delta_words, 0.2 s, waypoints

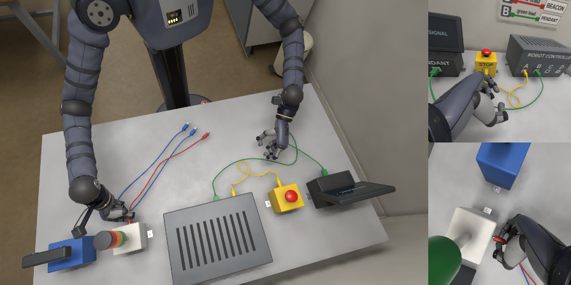R -262 789 42, 72 67 -16, -69 71 -14, 2, tips 17 34 106, 18 58 108, 7 45 63, -10 43 56, -22 42 50. L 191 750 280, -64 72 -28, -40 0 92, 14, tips 17 -27 106, 17 -68 108, 6 -44 74, -10 -40 66, -21 -40 59. Base. Camera 826, 2 92 38, 100 -2 0

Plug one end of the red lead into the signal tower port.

R right 1 near 2 tipaway 0 close 2t502509495i502490494m500499500r500500500l501499500 L near 1 close 1t500500500i500500500m500500500r500500500l500500500 B500500500
